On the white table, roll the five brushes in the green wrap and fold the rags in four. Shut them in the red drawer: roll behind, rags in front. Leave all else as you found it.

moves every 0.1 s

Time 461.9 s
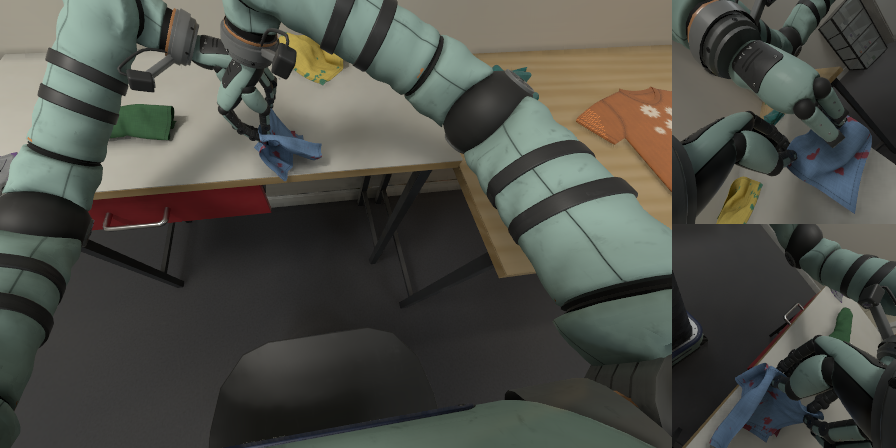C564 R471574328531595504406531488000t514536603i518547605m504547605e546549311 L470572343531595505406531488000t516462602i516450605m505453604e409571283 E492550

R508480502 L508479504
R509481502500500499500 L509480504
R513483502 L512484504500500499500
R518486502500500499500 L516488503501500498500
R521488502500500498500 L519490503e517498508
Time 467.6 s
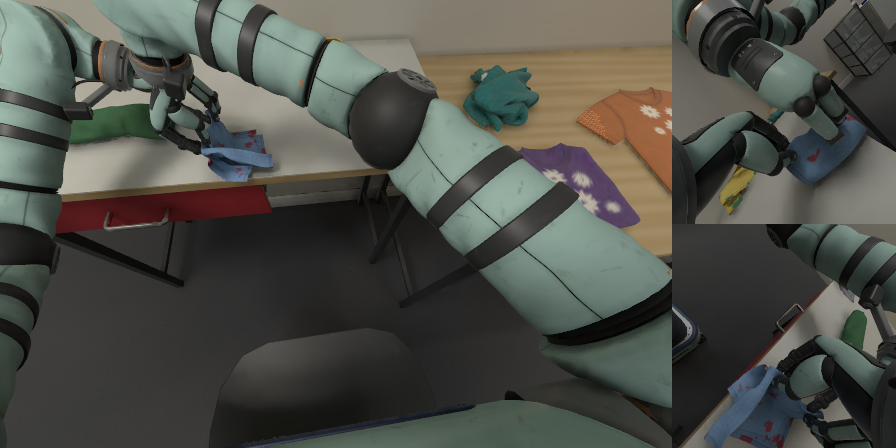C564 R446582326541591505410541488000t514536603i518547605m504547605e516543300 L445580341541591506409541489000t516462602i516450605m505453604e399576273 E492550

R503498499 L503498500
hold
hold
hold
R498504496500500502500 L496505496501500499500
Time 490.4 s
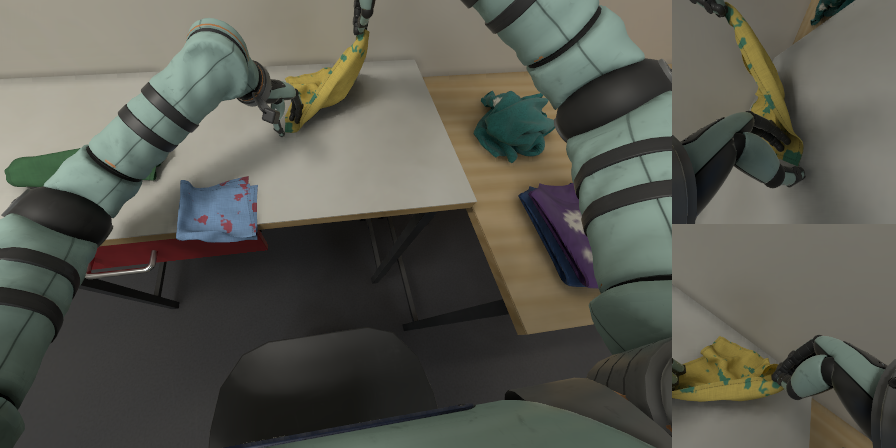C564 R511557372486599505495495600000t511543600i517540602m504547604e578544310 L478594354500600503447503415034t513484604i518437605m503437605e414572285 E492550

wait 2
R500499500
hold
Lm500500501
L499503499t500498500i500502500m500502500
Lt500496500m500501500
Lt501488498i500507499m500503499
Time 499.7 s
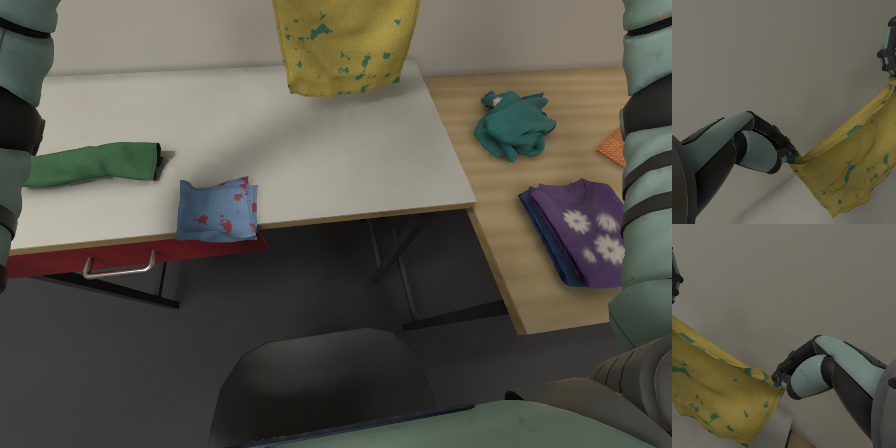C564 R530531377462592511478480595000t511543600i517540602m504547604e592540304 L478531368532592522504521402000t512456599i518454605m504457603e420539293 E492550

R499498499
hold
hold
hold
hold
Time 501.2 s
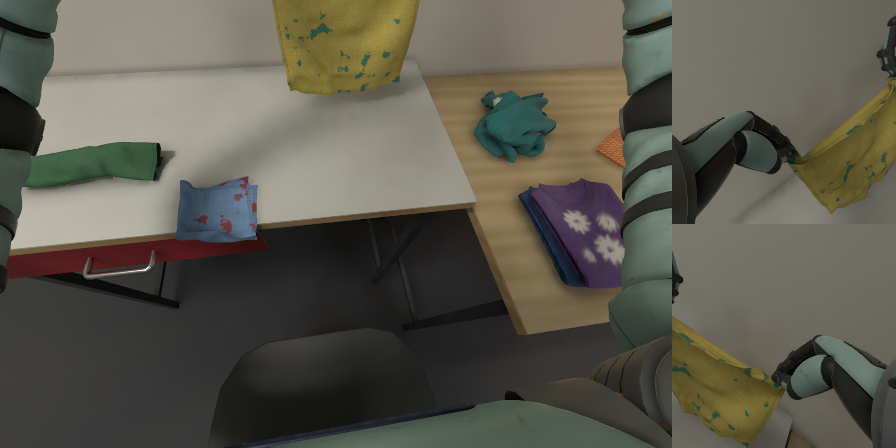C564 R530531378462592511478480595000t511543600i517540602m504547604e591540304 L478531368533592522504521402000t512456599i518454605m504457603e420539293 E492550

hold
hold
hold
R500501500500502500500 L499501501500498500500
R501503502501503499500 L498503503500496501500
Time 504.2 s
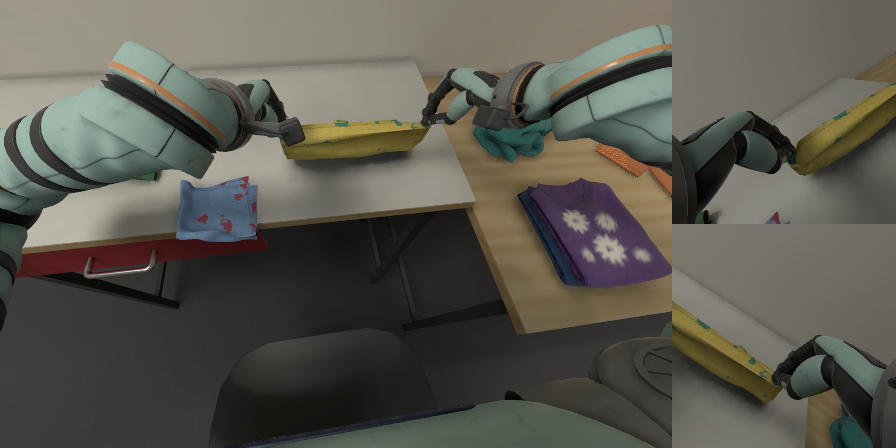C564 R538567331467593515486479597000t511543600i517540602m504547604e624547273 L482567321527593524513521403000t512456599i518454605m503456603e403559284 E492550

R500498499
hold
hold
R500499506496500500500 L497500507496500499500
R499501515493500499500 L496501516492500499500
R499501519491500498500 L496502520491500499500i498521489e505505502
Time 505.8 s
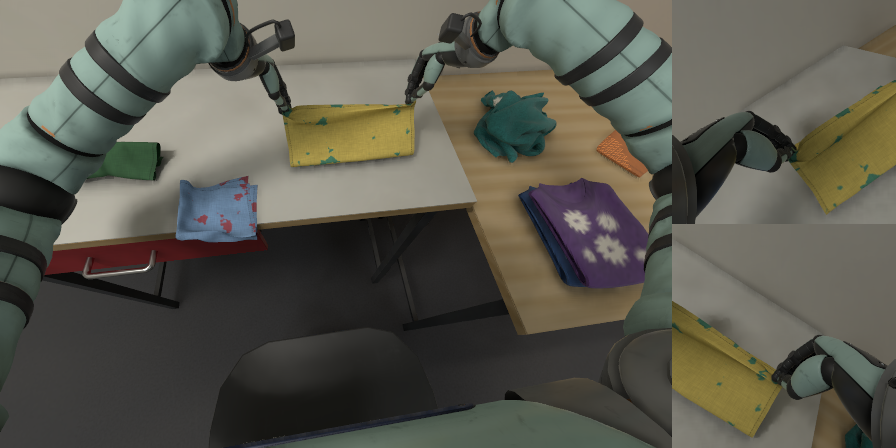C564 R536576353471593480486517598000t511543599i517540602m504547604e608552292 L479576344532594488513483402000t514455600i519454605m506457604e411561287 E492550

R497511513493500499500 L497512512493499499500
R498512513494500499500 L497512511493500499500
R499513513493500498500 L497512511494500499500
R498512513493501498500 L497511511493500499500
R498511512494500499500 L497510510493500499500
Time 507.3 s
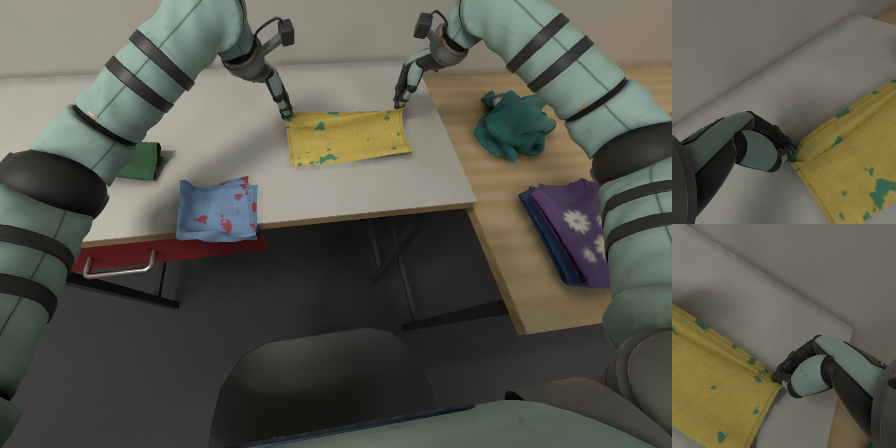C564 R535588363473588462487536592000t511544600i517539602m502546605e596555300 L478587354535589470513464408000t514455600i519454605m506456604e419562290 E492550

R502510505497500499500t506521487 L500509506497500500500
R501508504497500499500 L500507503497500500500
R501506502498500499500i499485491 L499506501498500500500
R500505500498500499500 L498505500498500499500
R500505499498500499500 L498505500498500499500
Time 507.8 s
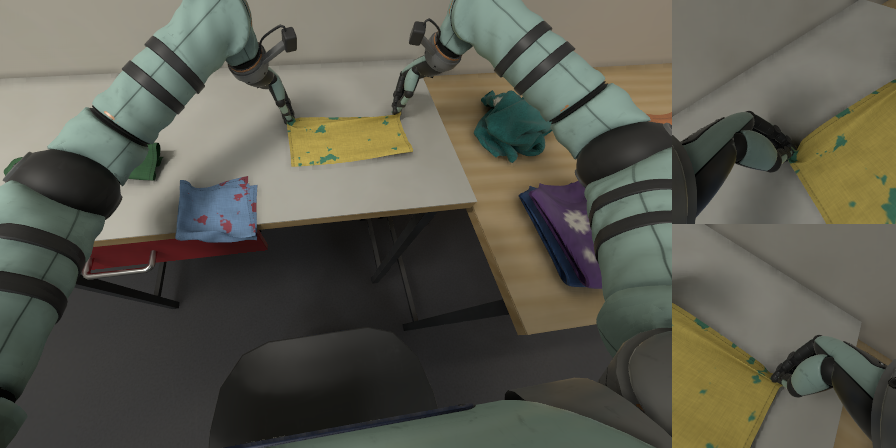C564 R535593365474586457487541590000t511544600i517539603m504547605e593557302 L478591356535587466512459410000t514455600i519454605m506456604e422563290 E492550

L499503500
R500500500
hold
hold
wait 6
R500497499 L499497499t503480487
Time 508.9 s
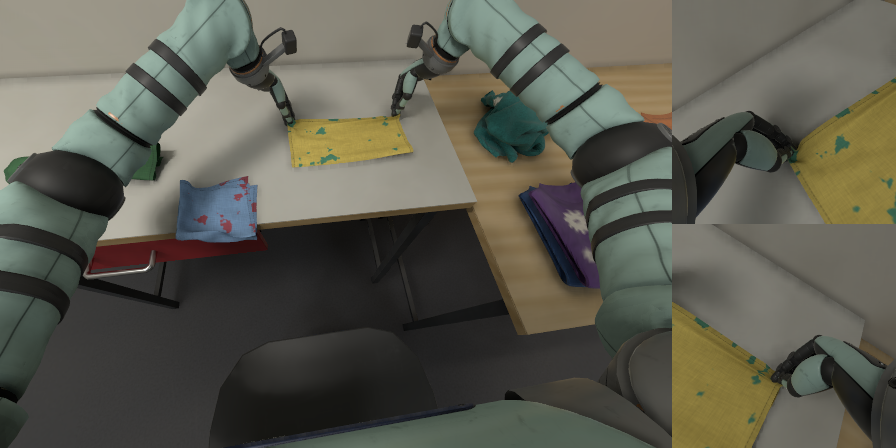C564 R535594365475586456487542590000t511544600i517539603m504547605e592557302 L478593356536587465512458410000t514455600i519454605m506456604e422563291 E492550

R500496500t504512493i499491495m500491495 L499496500t502488493i497515492m498505497
R500496501t502494502i500505501m500501499 L498496500t500506502i498502498m498497500
Rt501487504i500509502 L498496500t498514504i498499500m498495501
R500497500t502479505i501514503m501508500 L498496500t497522505i496491501m499488502
R500496501t502474505i501514502m501512500 L499497500t499526504i498488501m500488502
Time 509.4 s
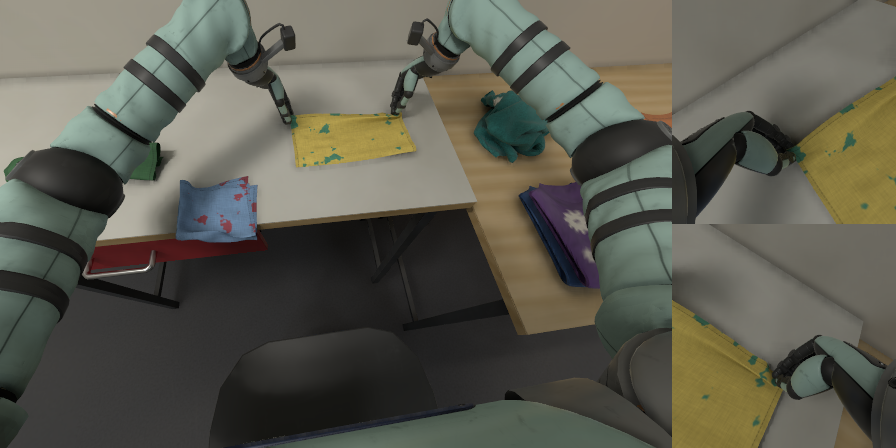C564 R536593366475586456487542590000t511536602i518547605m503549605e592557302 L478592357536587465512458410003t513467603i518451605m504451605e423562291 E492550

Rt502479503i500510501 Lt500516501i499490500
R499497499t500497500i499501500m500501500 L499497499t500502500i500499500m500501500
R501494502502500501500t500500499i499503499m500501500 L497494501502500501500t500499500i500499500m500499500
R503490505505500501500i500502500 L495490504505500501500t500499500i500499500m500498500
R504488507506500501500i500504500 L494488506506500500500
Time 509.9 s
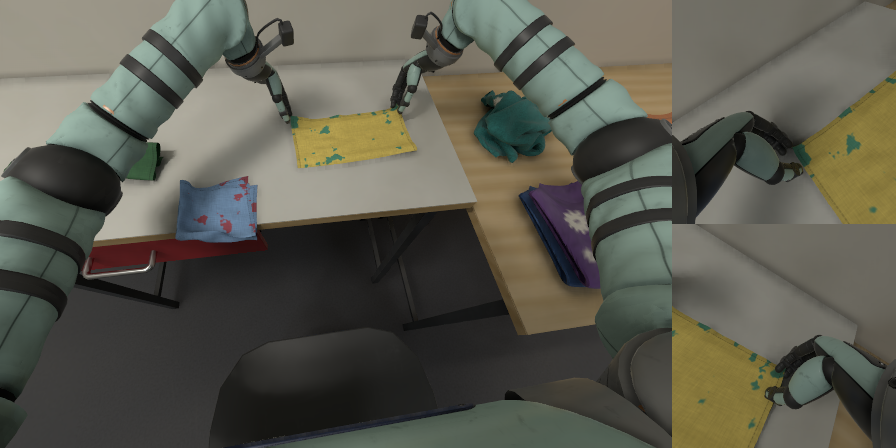C564 R536591368474587459487539591023t513521604i518556605m504557605e592556302 L477590358535588468513462409023t512479605i518443606m504444606e422561291 E492550

R504487506506500500500t500498500i500503500m500502500 L494487506506500501500
R502484502507500498500t500498500i500503500m500502500 L495485501507501504500t500502500i500498500m500497500
R501481498509499496500t500497500i500503500m500503500 L496482497508501506500
R500480496510499496500e504498498 L498480495508502506500t500503500i500497500m500497500
R500481495510499496500t500497500i500502500m500502500 L499480494508502507500i500498500m500499500
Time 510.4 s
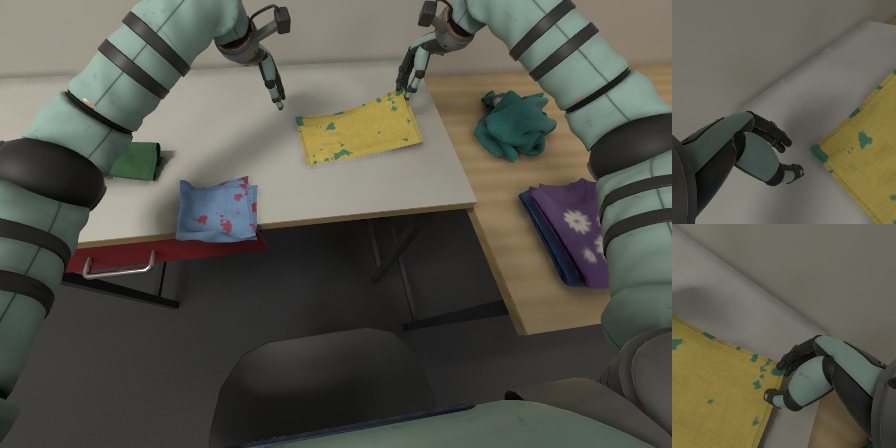C564 R538582370478594472487525596030t513518604i518561605m504561605e595554301 L474582360527594480513475404029t512481605i518440606m504439606e419558291 E492550

R500482495510498495500t500497500i500502500m500502500 L499482495508501507500t500503500i500497500m500497500e500496501
R500483496509498495500i500502500 L499484496507501506500
R500489497505499497500 L499489497504501504500
hold
R499498499
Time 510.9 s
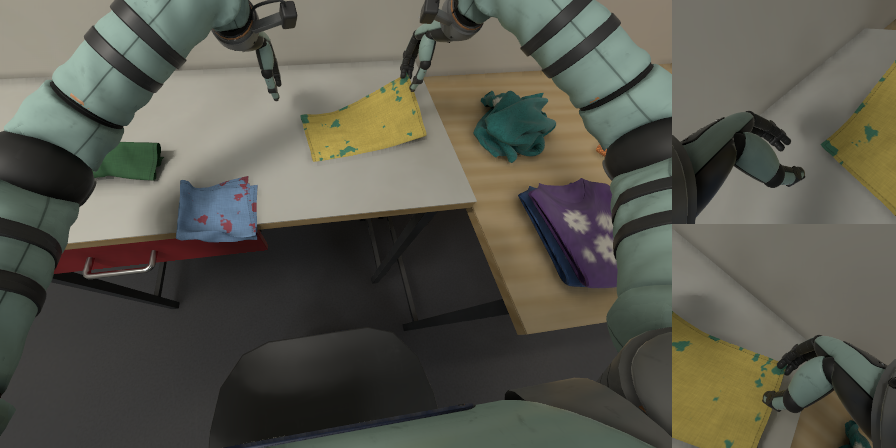C564 R538576369485597484486514598035t513516604i518563605m504563605e597552300 L474576359518598489513486402034t512484605i518437606m504437606e418556291 E492550

hold
L500498498501501500500
L502499498502507501500
L503500498502513501500
L504500499502516501500
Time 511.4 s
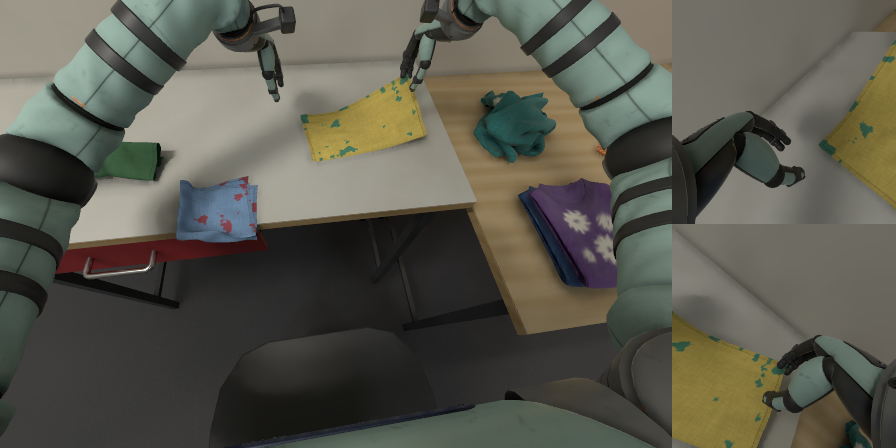C564 R538576369485597483486515598035t513515604i518563605m504563605e597552300 L475576359516598489503488401034t512484605i518437606m504437606e418557291 E492550

L504500499503517501500
L503500499503517501500
L503500499503516502500
L503500499503516502500
L503500499502516501500
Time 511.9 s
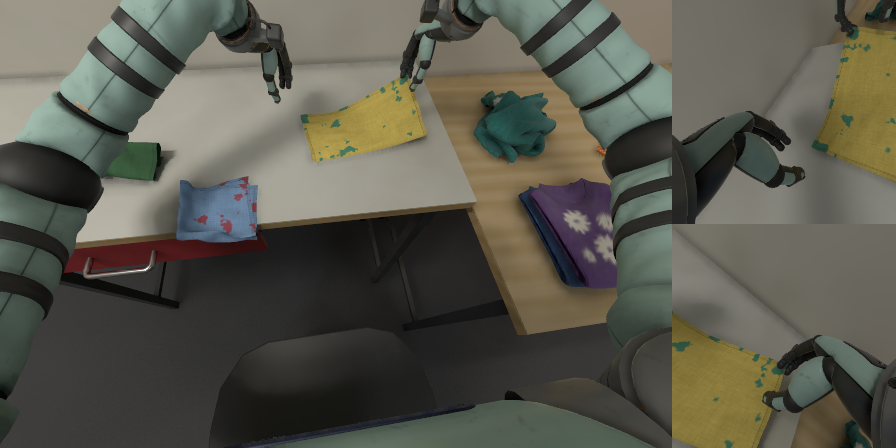C564 R538576369485597483486515598035t513515604i518563605m504563605e597552300 L477577359509599490472493404034t512484605i518437606m504437606e418559290 E492550

L503500499502516501500
L503500499503516501500m500501500
L503500499503516501500
L504500499503516502500
L504499499503516502500
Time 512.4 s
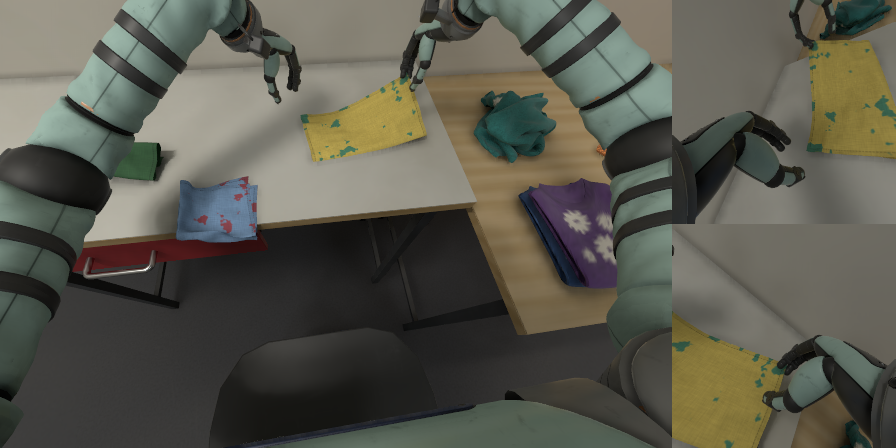C564 R538576369485597483486515598035t513515604i518563605m504563605e597552300 L478578359504600493444496417034t512484605i518437606m504437606e420561291 E492550

L504499499503516501500
L504502499502516500500
L505504499502516500500
L506504499502516500500
L505505499502516499500
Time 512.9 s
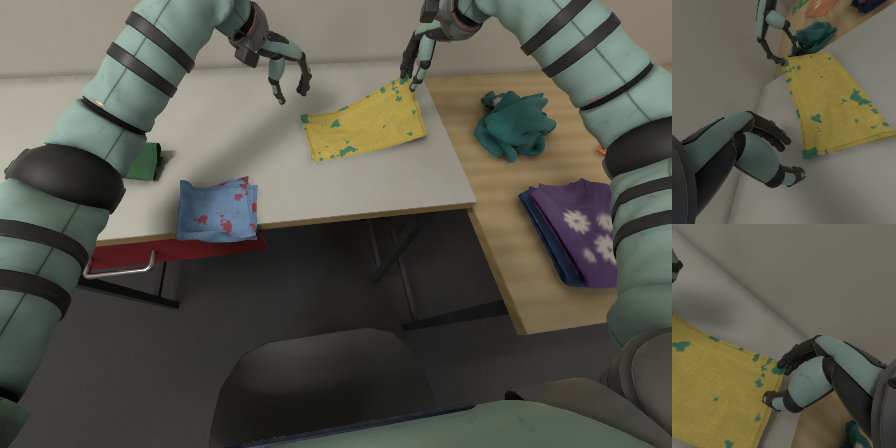C564 R538576369485597483486515598035t513515604i518563605m504563605e597552300 L481580359501600496422498438034t512484605i518437606m504437606e424561291 E492550

L505506499502516499500
L505506500502516499500
L505505500502515499500
L505505499502515500500
L505505499502516500500
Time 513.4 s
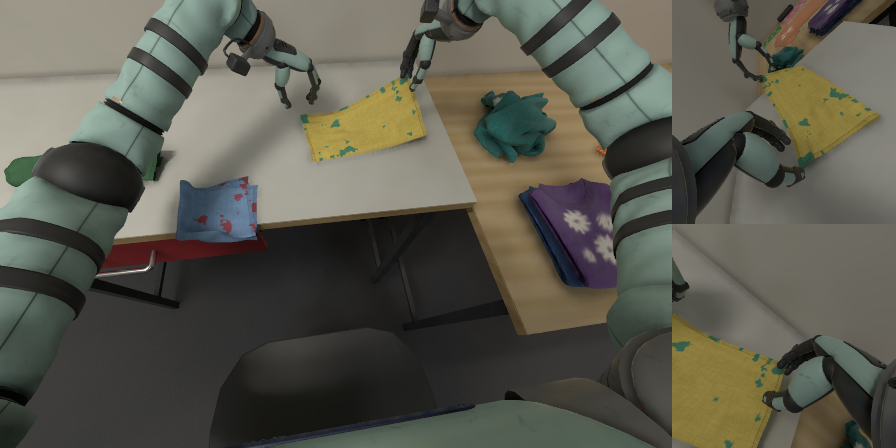C564 R538576369485597483486515598035t513515604i518563605m504563605e597552300 L484584360502600499407501464034t512484605i518437606m504437606e430562293 E492550

L504506499502515499500
L504510499502511499500
L503514499501508500500
L502509498
hold
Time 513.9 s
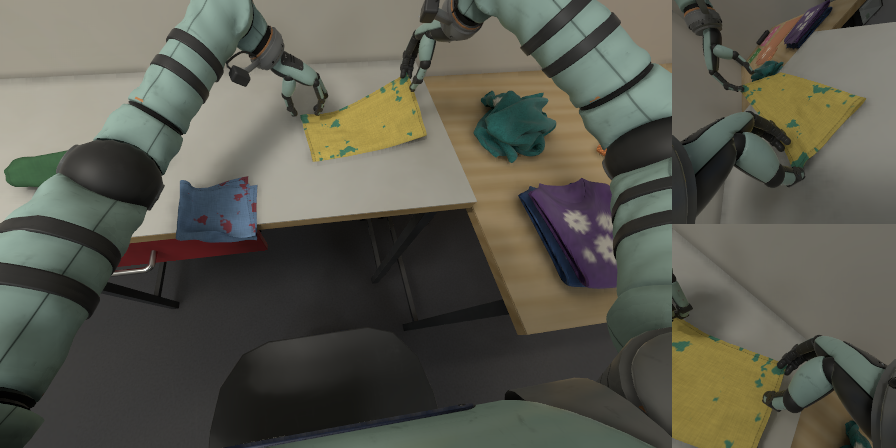C564 R538576369485597483486515598035t513515604i518563605m504563605e597552300 L486590360503600501401503483034t512484605i518437606m504437606e435562293 E492550

hold
L499498498
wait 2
L499501499
L498504499
L498505498
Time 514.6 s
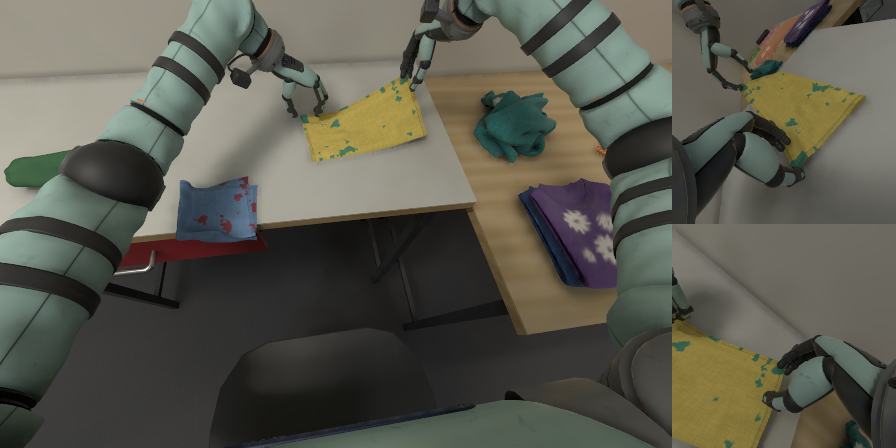C564 R538576369485597483486515598035t513515604i518563605m504563605e597552300 L486592360502600501402503483034t512484605i518437606m504437606e435562293 E492550

L498504498
L499503498
L499502498
L499502498
L499502498
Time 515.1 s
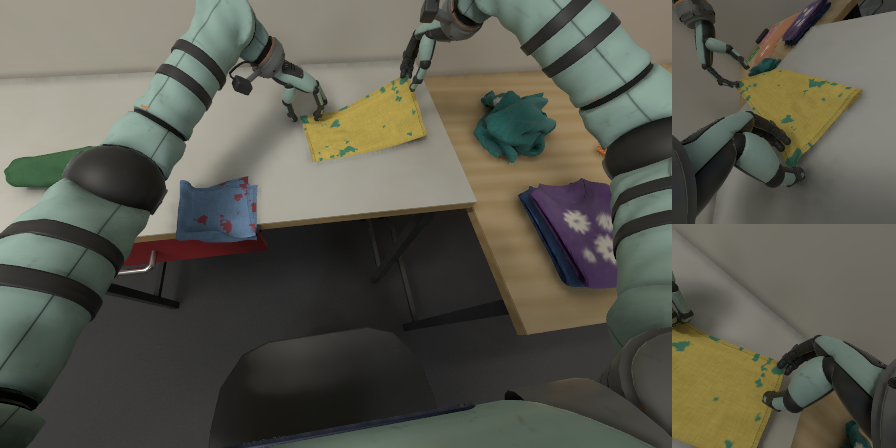C564 R538576369485597483486515598035t513515604i518563605m504563605e597552300 L486594360503600501402503483034t512484605i518437605m504438606e435563293 E492550

L499502498
L499504498
Lm500499500
hold
Lt501500500m500499499
Li501500500
Lt501497500i501502500m500502500
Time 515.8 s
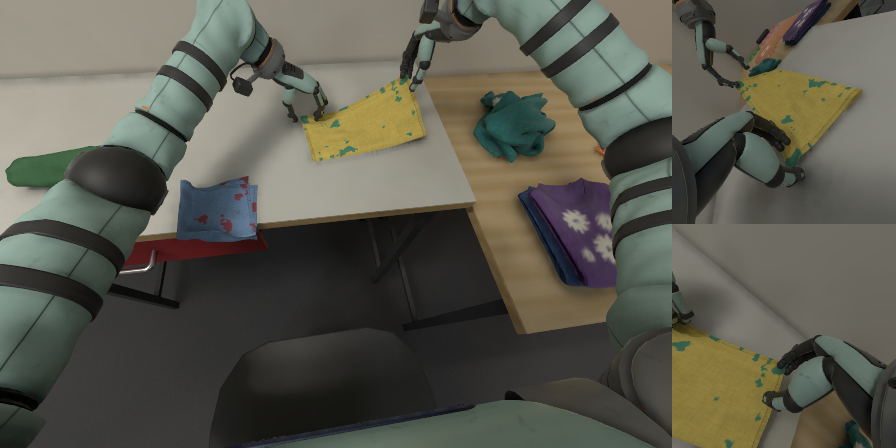C564 R538576370485597483486515598035t513515604i518563605m504563605e597552301 L486594361503600501402503483034t512484604i518437605m504437605e435564293 E492550

Lt501494499i500503500m500502500
Lt501486497i500509498m500504499
Lt502477494i499514497m500507498
Lt502482495i500513497
Lt502480492i500515496m500508498
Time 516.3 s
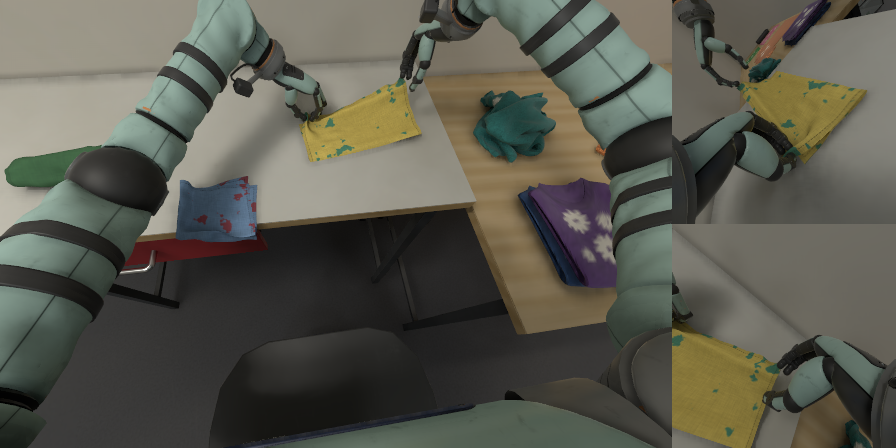C564 R538576370485597483486515598035t513515604i518563605m504563605e597552300 L486595360503600501402503483003t514464600i517450602m504445603e435564293 E492550

Lt501487495i500511497m500507499
hold
Lt501489496i499510497m500505500
Lt501490496
Lt501488494i499512496m500504499
L498502499t501488495m500504499
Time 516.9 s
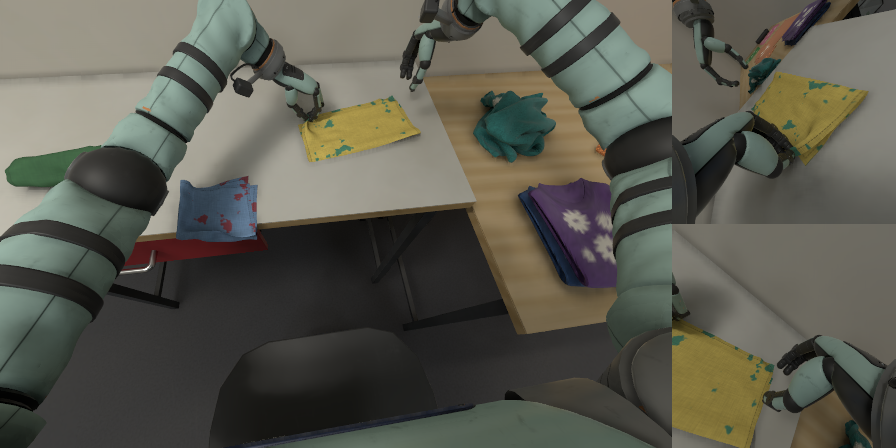C564 R538576370485597483486514598035t513515604i518563605m504563605e597552301 L486595360503600501402503483000t514461600i517451603m503452603e435564293 E492550

Lt502486493i500515495m500505499
Lt503481490i500518493m500506498
Lt503479488i500519492m501507497
Lt503478487i499519491m501506497
Lt502478487i498520491m501505498
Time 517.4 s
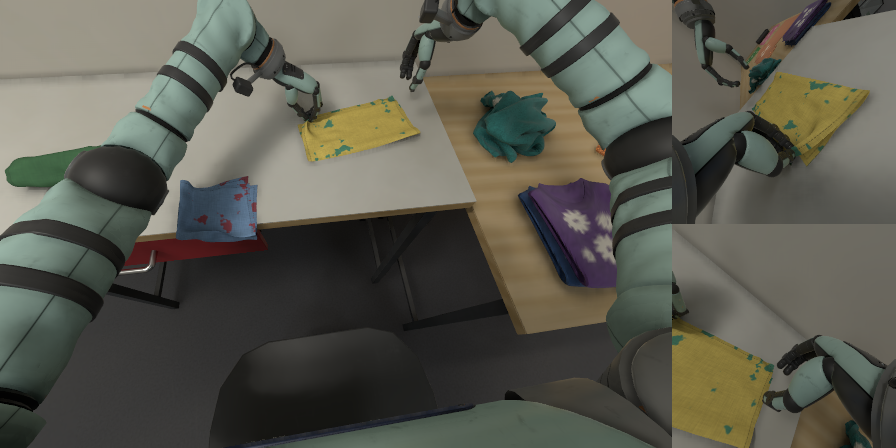C564 R538576370485597483486515598035t513515604i518563605m504563605e597552301 L486594361503600501402503483000t514460600i518452604m504457602e435564293 E492550

Lt503478487i498521490m500505498
hold
Lt503477487i499521490m500506498
hold
Lt502477486i498522489
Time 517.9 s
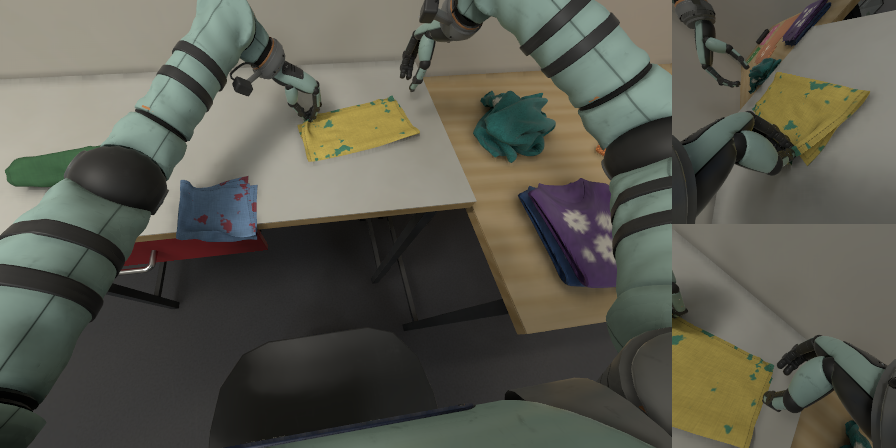C564 R538576370485597483486514598035t513515604i518563605m504563605e597552301 L486594361503600501402503483000t515460601i518452605m504458602e435563293 E492550

Lm500506497
L498503498t503477486
L498500498i499523488
L498496498t503476485
L498493498i499524488
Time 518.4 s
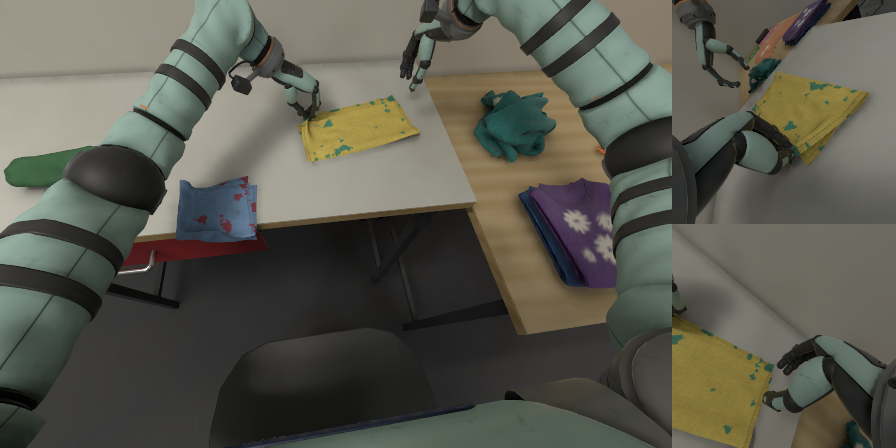C564 R538576369485597483486515598035t513515604i518563605m504563605e597552300 L485594360503600501402503483000t514460601i517452605m503459602e435563293 E492550

L499489497
L500487496
L500487495m501506497
L500487495
L499487495
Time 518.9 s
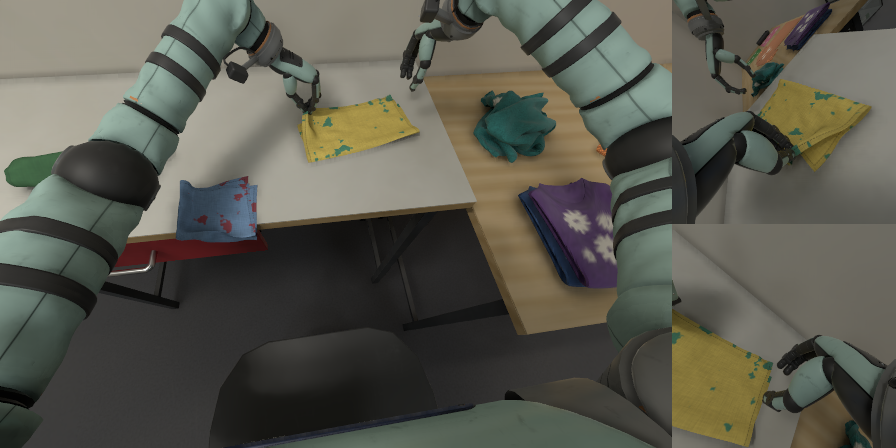C564 R538576369485597483486515598035t513515604i518563605m504563605e597551300 L486587359502600501402503483000t514460601i518452605m504459603e434562293 E492550

L499487495t503475485
L499487495
L499491496
Li498524488
L499498498
Lt503475484
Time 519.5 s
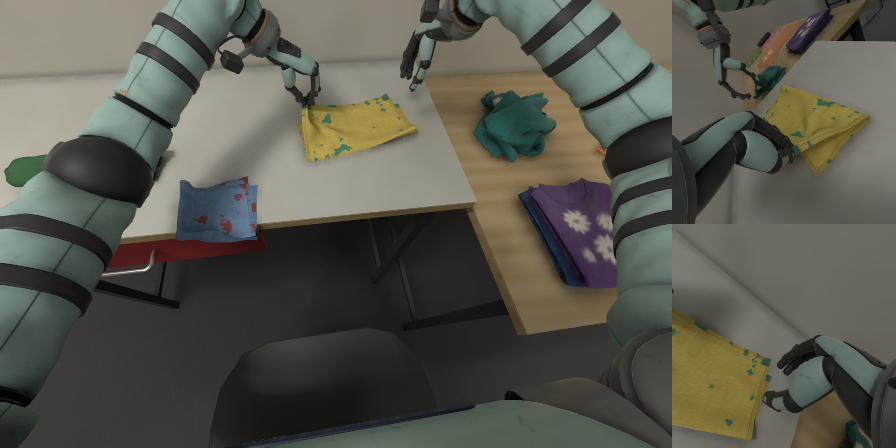C564 R538576369485597483486515598035t513515604i518563605m504563605e597552300 L486584358502600501402503483000t515459602i518452606m504459603e432560293 E492550

R499498499501499500500 Li498525487m500507496
R498499501502493500500
R498501502503486499500
R498502503504482499500 Lm501505497
R498501504505482499500
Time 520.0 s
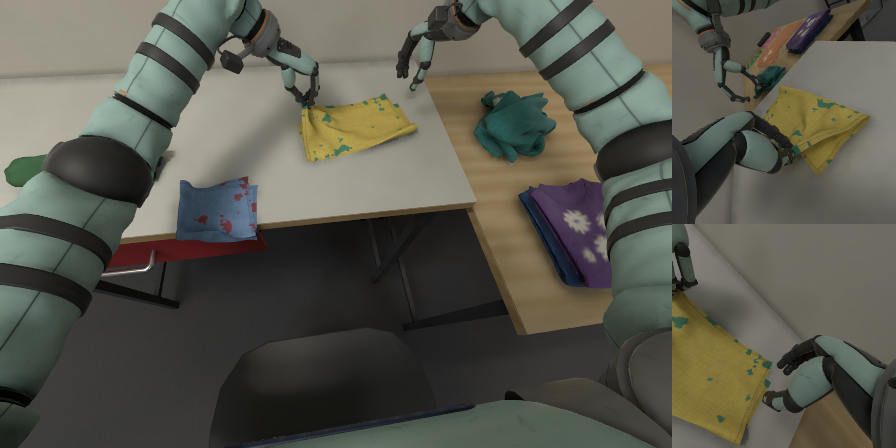C564 R537577371489598486466510593035t513515604i518563605m504563605e597554300 L486584358502600501402503483000t514459602i518452606m502461602e432560293 E492550

R497500504505482499500
R496500503504482499500
R496500503504482498500
R497500503505482498500
R497500502504482499500
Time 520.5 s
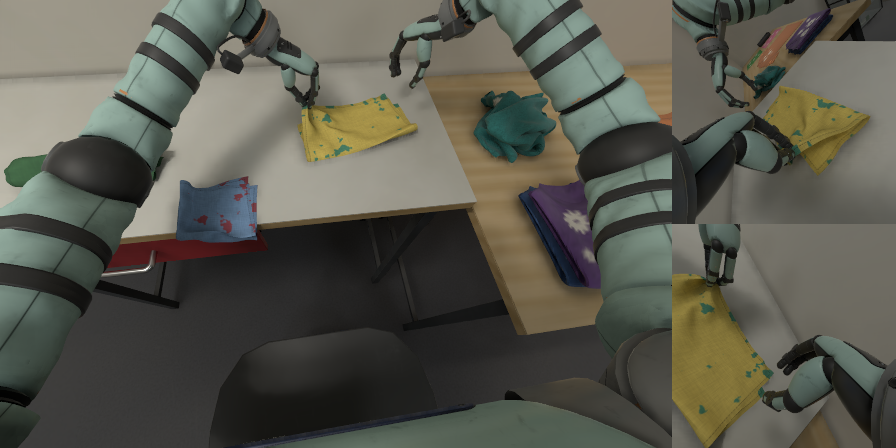C564 R536578374496600491436504577035t513515604i518563605m504563605e593557301 L486584358502600501402503483000t514459602i518452606m502461602e432560293 E492550

R497501502504482499500
R497501503505482499500
R497501503505483499500
R497500502504483499500
R498500502504482498500
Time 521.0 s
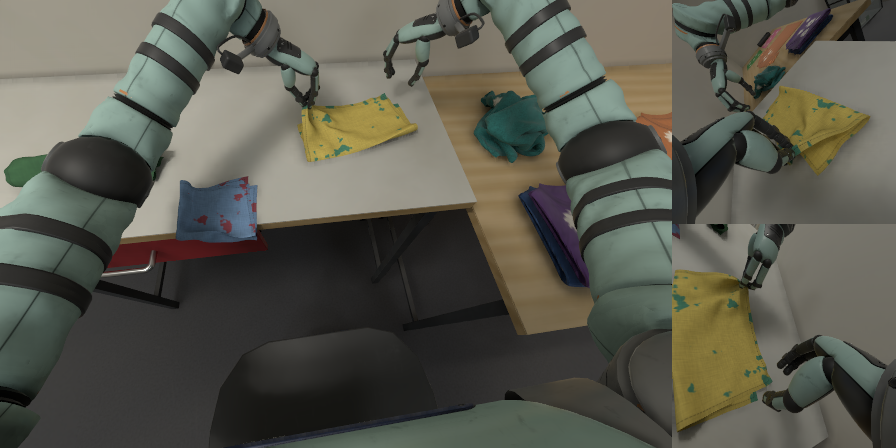C564 R534579376499600498414500551035t513515604i518563605m504563605e589558303 L486584358502600501402503483000t514459602i518452606m502461602e432560293 E492550

R497502502504482499500 L500499499
R496503502504483500500 L502499499
R496504502503484500500 L503499499
R498504501503484500500 L502500500
R498503500504483500500 L502501499
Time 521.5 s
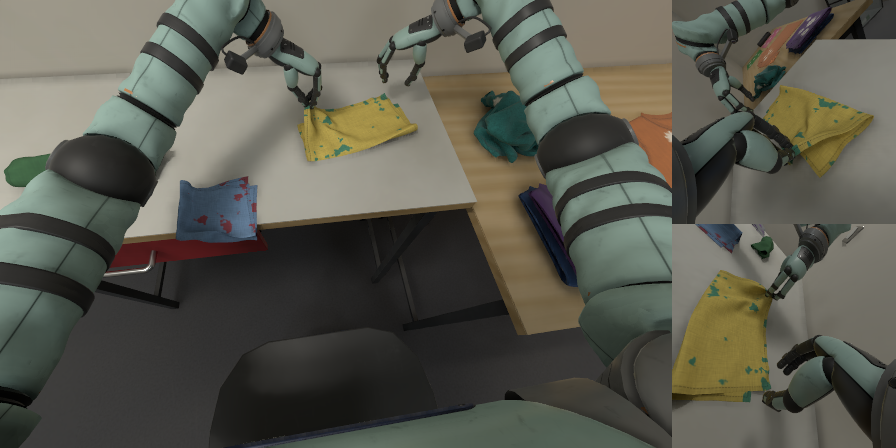C564 R533582378499600504402498520035t513515604i518563605m504563605e582558306 L487584358502600501402503483000t514459602i518452606m502461602e434560293 E492550

R497503500504483500500 L502500499
R497504501503483500500 L502500499
R496503501503483499500 L502500498
R497503501503484499500 L502501498
R497503500503484500500 L502500499
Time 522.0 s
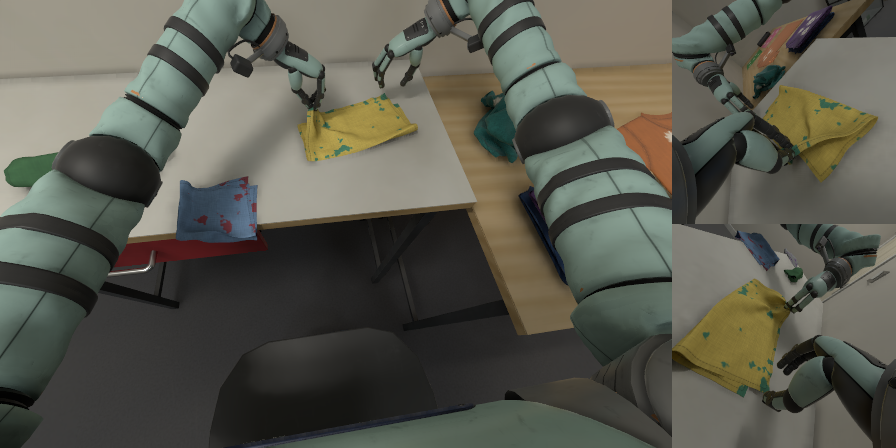C564 R531585379496599509401497487035t513515604i518563605m504563605e572555309 L489585358502600501402503483000t514459602i518452606m502461602e435560294 E492550

R497503500504483500500 L502500500
R498504500504485500500 L502500499
R497508497502491500500
R497511495 L500499498
R499508496
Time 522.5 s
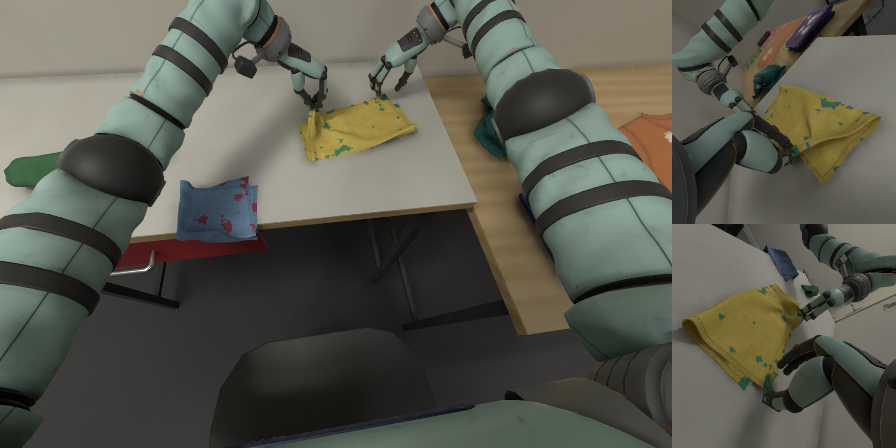C564 R530590380493599512405497469035t513515604i518563605m504563605e562548312 L490586359502600501402503483000t514459602i518452606m502461602e436560294 E492550

hold
R500498495
hold
hold
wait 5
R499501495
